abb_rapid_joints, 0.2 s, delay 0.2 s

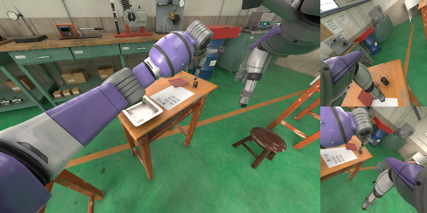R joints 150 33 -79 116 -102 97 -100, 511 -48 958, 0 0 -100, 100 0 0, 96, tips 15 -12 123, 21 106 124, 4 106 125, -13 107 122. L joints 116 13 -50 61 30 -73 35, 787 87 871, 22 0 -97, -97 0 -22, 96, tips 15 10 124, 21 -103 125, 4 -104 125, -12 -104 122. Torso joints 213. Head 26 42. Camera 218 36 1099, 67 32 -66, 43 -90 0
T_ROB_R: MoveAbsJ [149.6,33.4,-79.2,115.6,-101.7,97.2,-99.9], vmax, fine, tool0;
T_ROB_R: g_MoveTo 96.0;
T_ROB_R: Set_thumb [14.9,-12.0,123.1];
T_ROB_R: Set_index [21.1,105.6,124.2];
T_ROB_R: Set_middle [3.9,106.3,125.3];
T_ROB_R: Set_ring [-12.6,106.7,121.6];
T_ROB_L: MoveAbsJ [116.5,13.0,-49.7,61.1,30.1,-73.4,34.6], vmax, fine, tool0;
T_ROB_L: g_MoveTo 96.0;
T_ROB_L: Set_thumb [15.2,9.6,123.6];
T_ROB_L: Set_index [21.0,-102.7,124.8];
T_ROB_L: Set_middle [4.0,-103.5,125.3];
T_ROB_L: Set_ring [-12.5,-103.8,121.6];
Set_torso [212.8];
Set_head [25.5,41.7];

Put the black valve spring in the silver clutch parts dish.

T_ROB_L: MoveAbsJ [115.4,9.7,-50.1,51.4,28.7,-65.5,32.5], vmax, fine, tool0;
T_ROB_L: g_MoveTo 59.4;
T_ROB_L: Set_thumb [15.3,-11.0,124.4];
T_ROB_L: Set_index [21.0,-83.2,125.6];
T_ROB_L: Set_middle [4.0,-82.8,125.2];
T_ROB_L: Set_ring [-12.5,-83.1,121.6];
